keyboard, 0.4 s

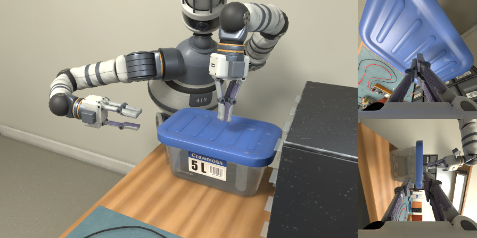R -127 383 787, 96 8 -27, 7 -100 -4, 33. L 114 326 703, -6 98 -16, 94 11 31, 0. Camera 511, 0 44 90, 100 0 0

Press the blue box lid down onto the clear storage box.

L> d14 r58 w39 z42
